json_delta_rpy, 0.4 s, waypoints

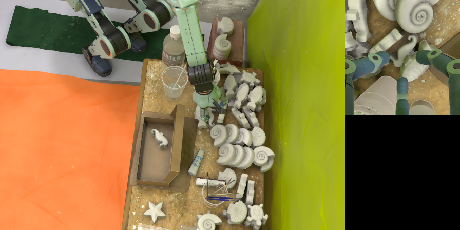R 605 -27 85, 15 19 -97, -56 -79 -24, 42, tips 0 -29 146, 25 15 147, -25 14 146. Camera 1136 -763 1697, -33 34 -88, 65 76 5

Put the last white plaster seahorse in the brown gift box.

{"arm": {"position": {"x": -0.4, "y": 9.3, "z": -14.0}, "rotation": {"roll": 0.0, "pitch": -0.1, "yaw": -0.1}, "grip": 0.11, "thumb": {"thumb_x": 0.0, "thumb_y": 14.2, "thumb_z": 0.1}, "index": {"index_x": -13.3, "index_y": -7.2, "index_z": 0.2}, "middle": {"middle_x": 12.3, "middle_y": -7.1, "middle_z": 0.1}}}
